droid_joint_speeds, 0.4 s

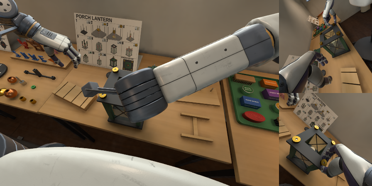R joints 105 3 -92 131 68 -98 120, 330 71 985, -1 1 -100, 99 13 -1, 19, tips 14 29 124, 23 64 125, 6 63 124, -10 42 58, -22 41 53. L joints 82 87 -73 103 124 -80 -60, 426 393 1003, 0 0 -100, -25 97 0, 44, tips 15 -17 124, 24 -77 125, 6 -76 125, -10 -40 66, -21 -39 59. Torso joints 646. Base. Head 14 55. Camera 120 16 1347, 56 14 -82, 24 -97 0

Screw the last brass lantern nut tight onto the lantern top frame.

[0.20, -0.04, -0.10, -0.03, 0.16, 0.11, 0.21, 0.71, -0.009, -0.030, 0.004, 0.001, 0.016, 0.002, 0.000, 0.017, 0.003, 0.000, -0.003, 0.002, -0.001, -0.003, 0.000, 0.01, -0.01, 0.01, 0.02, -0.01, 0.00, 0.03, 0.54, 0.000, 0.000, 0.000, 0.000, 0.000, 0.000, 0.000, 0.000, 0.000, 0.000, 0.000, 0.000, 0.000, 0.000, 0.000, -0.001, 0.000, 0.000, 0.000, 0.00, 0.00]
